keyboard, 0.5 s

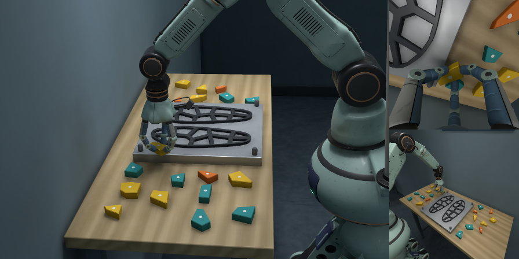R -122 712 1239, 0 100 -1, -24 -1 -97, 25, tips 0 -20 145, 18 10 145, -18 12 145. Base. Camera 784, -2 47 88, 100 4 0

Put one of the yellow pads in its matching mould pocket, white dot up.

> d5 f1 w121 q40 x15 middle -1 -1 0
